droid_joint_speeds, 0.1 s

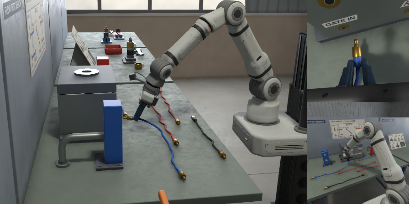R joints -19 28 101 -23 30 44, 658 158 64, 42 -6 -90, -14 -99 0, 15. Torso joints 426. Camera 784 1684 630, -12 -94 -31, -99 12 1

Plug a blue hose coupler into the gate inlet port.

[0.06, -0.04, 0.06, 0.48, -0.17, -0.92, 1.00, 0.000]
